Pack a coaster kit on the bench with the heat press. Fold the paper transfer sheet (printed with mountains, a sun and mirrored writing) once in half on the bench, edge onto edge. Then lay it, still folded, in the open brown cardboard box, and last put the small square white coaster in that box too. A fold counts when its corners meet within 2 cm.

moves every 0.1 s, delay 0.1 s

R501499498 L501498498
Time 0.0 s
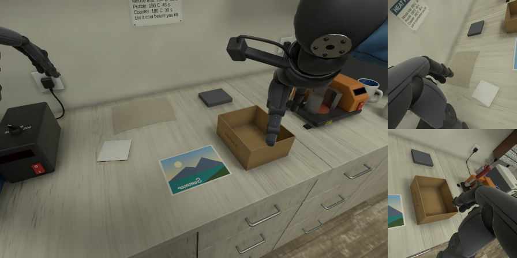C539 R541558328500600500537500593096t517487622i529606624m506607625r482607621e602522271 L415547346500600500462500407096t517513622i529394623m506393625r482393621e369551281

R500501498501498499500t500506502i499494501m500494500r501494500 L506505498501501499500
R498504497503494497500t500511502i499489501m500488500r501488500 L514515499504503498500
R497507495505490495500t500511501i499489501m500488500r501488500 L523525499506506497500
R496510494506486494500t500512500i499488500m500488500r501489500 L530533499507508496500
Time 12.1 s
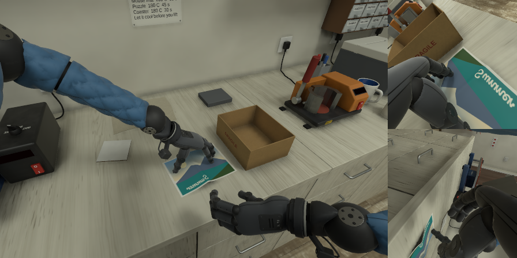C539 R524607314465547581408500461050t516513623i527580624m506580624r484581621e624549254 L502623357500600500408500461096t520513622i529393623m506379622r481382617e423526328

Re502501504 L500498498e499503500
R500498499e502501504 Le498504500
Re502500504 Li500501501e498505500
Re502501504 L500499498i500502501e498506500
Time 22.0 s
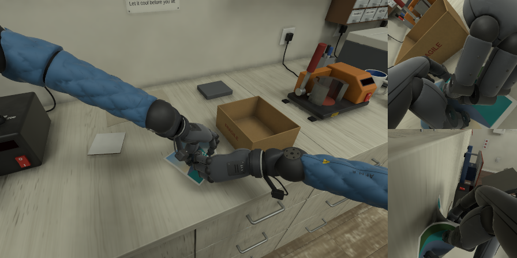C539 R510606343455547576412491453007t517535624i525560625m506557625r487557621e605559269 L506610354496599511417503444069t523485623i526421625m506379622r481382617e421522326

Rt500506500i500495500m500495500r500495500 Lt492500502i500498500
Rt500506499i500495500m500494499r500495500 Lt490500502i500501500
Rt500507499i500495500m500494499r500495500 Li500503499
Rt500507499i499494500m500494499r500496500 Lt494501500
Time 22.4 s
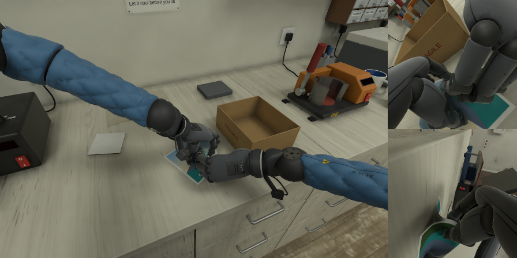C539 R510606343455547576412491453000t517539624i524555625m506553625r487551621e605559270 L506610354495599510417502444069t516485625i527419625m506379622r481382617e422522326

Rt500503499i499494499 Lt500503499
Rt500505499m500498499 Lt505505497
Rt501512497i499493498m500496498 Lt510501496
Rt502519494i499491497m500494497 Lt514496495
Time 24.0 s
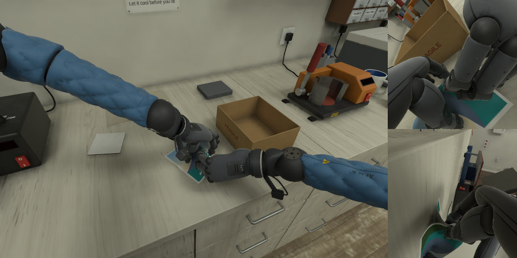C539 R510606343455547576412491453000t516540625i524553625m506552626r487548621e605559269 L506610354495599511417502444070t510486624i526421624m506379622r481382617e422522326

L495482505t506502499m500525502r502522504
L494466510t502500500
L492458512499501500500m500511500r501513500e493472487
R501494498 L486457513497503499500t500499500m500511500r501511500e483484487
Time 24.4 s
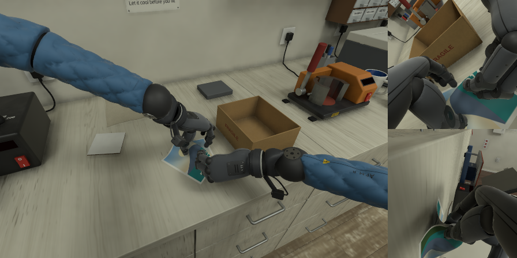C539 R510605342455547576412491453000t516540625i524553625m506552626r487548621e605559269 L503601357495599511417502444059t517487624i527420625m506404624r483404621e420516323

R501486498 L479460514495505498500m500512500r501511500e474495487
R499477497 L474463514494506497500m500512500r501511500
R497470494 L471465513493507497500t500492500i500504500m500499500
R490469491 L472467512493508497500t501479497i499511499m500501500
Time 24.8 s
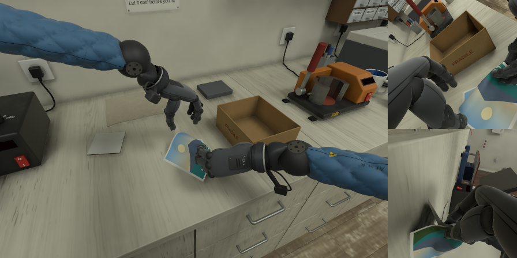C539 R510598342455547576412491453000t516540625i524553625m506552626r487548621e606554269 L494584363499600503413501451051t517486623i527420625m506417625r484418621e409511317

R481475486 L475471510493508497500t501500500i500501500m500501500r500501500
R476482484 L480477508495506498500t500507500i500496500m500505500
R477485485 L486483505497504499500m500504500
R482489487 L493490502498502500500
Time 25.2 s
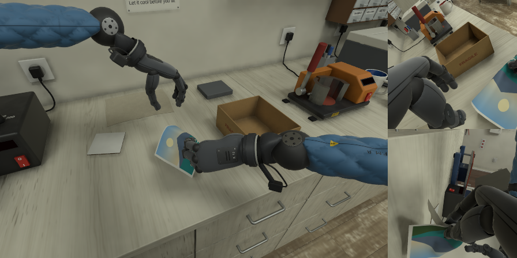C539 R501588336455547576412491453000t516540625i524553625m506552626r487548621e605544271 L484572368503600494409501460046t517483623i526423624m506418625r484420621e400517314

R487492490 L498496500
R493495494
R497497497 L501499498500500500500
hold
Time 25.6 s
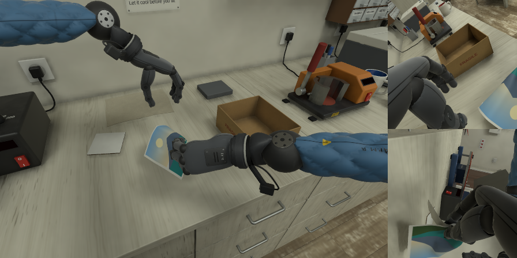C539 R496586333455547576412491453000t516540625i524553625m506552626r487548621e602539273 L482571369503600493408500461050t517486623i527421624m506420625r484420621e400518314

hold
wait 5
R503499496498501504500 Lt500496500i500503500m500503500r500503500
R504499494496502509500 Lt500490500i499509500m500509500r501509500
R504499493495503513500 Lt500487500i499512500m500512500r501512500
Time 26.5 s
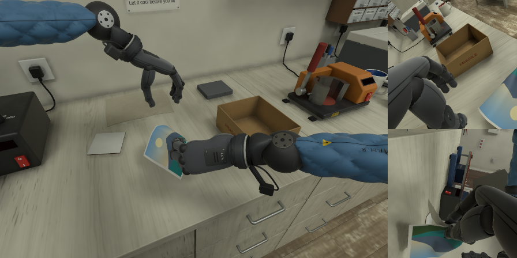C539 R497586333454547575412489454000t516540625i524553625m506552626r487548621e603541272 L482571369503600493408500461049t517486623i526421624m506420625r484420621e400518314

R503500491493503515500 Lt500489500i499511500m500512500r501512500
R503501491492503516500 Lt500490500i499511500m500512500r501512500
R504500491493503516500 Lt500491500i499510500m500511500r501510500
R504500491493504516500 Lt500492500i500505500m500505500r501506500
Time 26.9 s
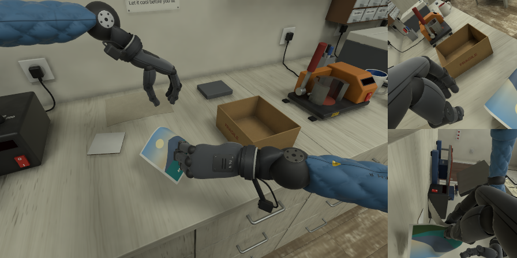C539 R498586330448544573415465460000t516540625i524553625m506552626r487548621e608558267 L482571369503600493408500461022t517472623i525434625m506434625r486434621e400518314

R504500491492504517500 Lt500497500i500504500m500504500r500504500
R503501491492503517500 Lt500501500i500501500m500501500
R504501490493503516500 Lt501496499i500505499m500503499
R504500490493504516500 Lt500499500i500501500m500501500
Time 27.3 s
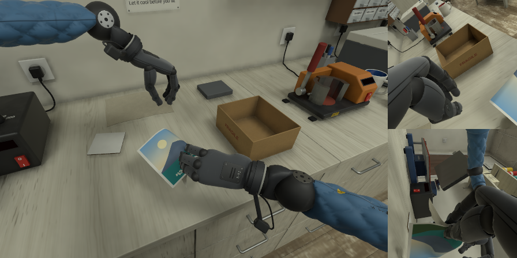C539 R499587326441539571425441470000t516540625i524553625m506552626r487548621e609578258 L482571369503600493408500461009t517466623i525441625m506441625r486441621e400518314

R504501490493504517500 Lt500496499i500502499m500502499
R504502491493503517500 Lt501491497i500505498m500503499
R504502490493503516500 L501499498t500500501i500499500m500499500
R506502490493503516500 L505500492t500502501
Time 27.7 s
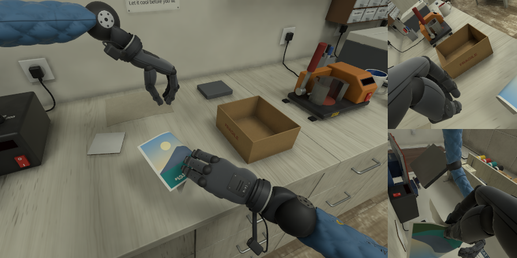C539 R501587322436531570441421482000t516540625i524553625m506551626r487548621e605596246 L482571369503600493408500461002t517462622i524444624m506443624r486442621e400518314

R507503489492503517500 L511501485m500498501
R509506488493503517500 L516502479
R513509487493502516500 L519504475
R518513486493502517500 L520504473
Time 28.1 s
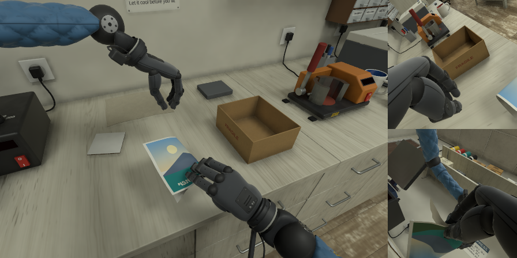C539 R504589318432523570463407494000t517540625i524553625m506551626r487548621e597609232 L486572363503600493408500461006t517464623i524442624m506442625r486442621e400516314

R522516484494501517500 L520504473
R525519483493501516500 L520504473
R527522484491501514500 L520505472
R526526487488501508500 L520504473
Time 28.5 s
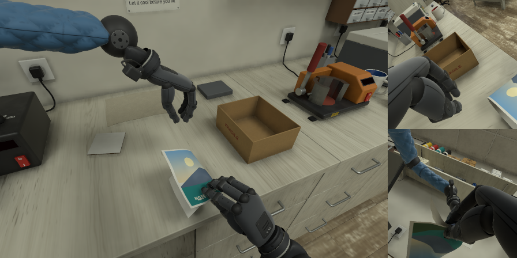C539 R513596311429513569487401505000t517540625i524553625m506551626r487548621e593616216 L495575352503600493408500461006t517464623i524442624m506442625r486442621e403512314

R524527492487501501500 L519504474
R516523497491500498500 L518504476
R508518500496500499500 L515504478
R503513501 L511503483
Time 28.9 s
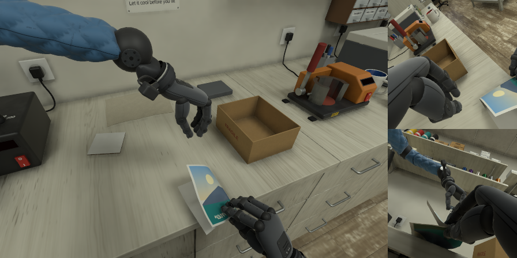C539 R523608308429520567493403522000t517540625i524553625m506551626r487548621e597615207 L504577341503600493408500461006t517464623i524442624m506442625r486442621e408507314

R501508500 L507500489
R500504500 L504500494
hold
hold
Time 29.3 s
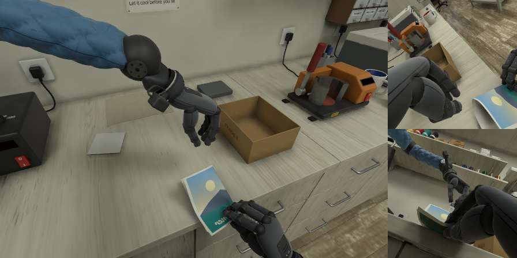C539 R524612309429521567493403522000t517540625i524553625m506552626r487549621e597615207 L507578336503600493408500461006t517464623i524442624m506442625r486442621e412504315

hold
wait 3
L500498500
hold
hold
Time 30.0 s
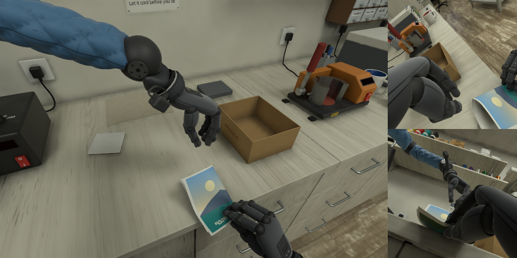C539 R524612309429521567493403522000t517540625i524553625m506552626r487549622e597615207 L507578336503600493408500461006t517464623i524442624m506442625r486442621e412504315

hold
L504506490499499501500
L510515479499499502500e514502508
L515522470499499503500e517513515
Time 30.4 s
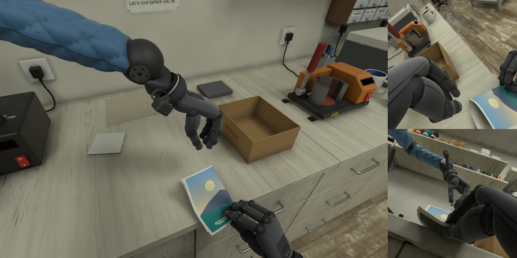C539 R524612309429521567493403522000t517540625i524553625m506552626r487549621e597615207 L509581334502600492408499460006t517464623i524442624m506442625r486442621e414503315

L517526467499498503500e521518518
L517527469499498503500e526516517
L514527476499498502500e526513514
L509526487e520513511
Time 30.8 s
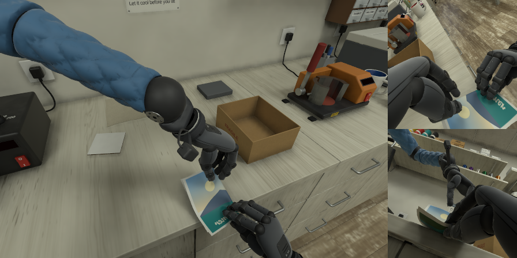C539 R524612309429521567493403522000t517540625i524553625m506552626r487549622e597615207 L516593321498599490410494458006t517464623i524442624m506442625r486442621e423509322

L504524497e511518510
L501521503500500500500
L501520504
L501519503
